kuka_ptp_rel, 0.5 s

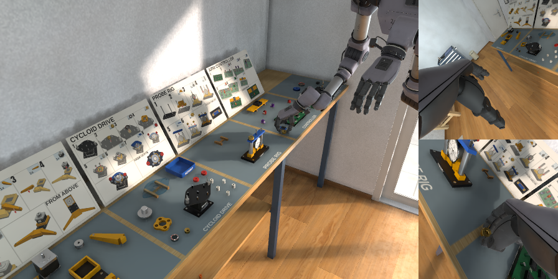R joints -31 12 87 -33 -38 80, 235 -416 24, 0 0 -100, 67 -74 0, 19, tips 15 29 124, 22 63 126, 5 63 125, -11 40 60, -27 38 55. L joints 26 -15 124 164 111 171, 510 96 453, 0 0 -100, -100 0 0, 96, tips 15 12 123, 26 -105 124, 5 -106 125, -16 -106 122, -40 -102 103. Torso joints 801. Base. Camera 1461 536 911, -52 -67 -52, -78 63 -3

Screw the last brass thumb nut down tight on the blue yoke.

R: PTP_REL {A1 -0.16, A2 3.70, A3 18.86, A4 12.86, A5 -14.51, A6 -15.43}
R: GRIP(4.0)
R: SET_thumb({thumb_x 0.5, thumb_y 0.9, thumb_z -0.5})
R: SET_ring({ring_x -0.1, ring_y 1.2, ring_z -2.0})
R: SET_little({little_x -0.1, little_y 1.3, little_z -2.3})
